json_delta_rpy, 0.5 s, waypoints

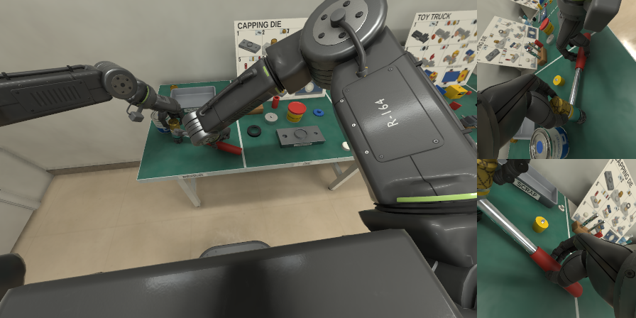R 496 18 36, 0 0 -100, 92 -40 0, 19, tips 13 22 104, 21 54 105, 6 54 105, -9 36 47, -18 35 43. L 547 156 97, 7 15 -99, -41 91 10, 17, tips 12 -18 104, 13 -60 105, 5 -37 57, -8 -34 51, -18 -33 47. Base. Camera 122 -8 490, 54 -7 -84, -13 -99 0

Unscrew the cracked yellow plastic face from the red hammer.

{"right": {"position": {"x": 0.3, "y": -0.2, "z": -2.5}, "rotation": {"roll": -0.1, "pitch": 0.0, "yaw": 0.0}, "grip": 0.05, "thumb": {"thumb_x": 2.5, "thumb_y": 17.7, "thumb_z": -5.5}, "index": {"index_x": -1.4, "index_y": -9.2, "index_z": -2.9}, "middle": {"middle_x": -0.6, "middle_y": -7.3, "middle_z": -2.9}, "ring": {"ring_x": -0.1, "ring_y": 0.2, "ring_z": -0.3}, "little": {"little_x": 0.6, "little_y": -0.8, "little_z": 0.8}}, "left": {"position": {"x": -0.4, "y": -0.5, "z": 0.0}, "rotation": {"roll": -7.0, "pitch": -4.3, "yaw": 51.1}, "grip": 0.03, "thumb": {"thumb_x": 1.3, "thumb_y": -11.2, "thumb_z": -2.0}, "index": {"index_x": 1.4, "index_y": 14.2, "index_z": -3.4}, "middle": {"middle_x": 0.0, "middle_y": 0.0, "middle_z": -3.6}, "ring": {"ring_x": 0.0, "ring_y": 0.1, "ring_z": -2.5}, "little": {"little_x": 0.0, "little_y": 0.0, "little_z": -2.6}}, "base": {"forward": 0.2, "left": 0.1, "turn_left": 0.0}}
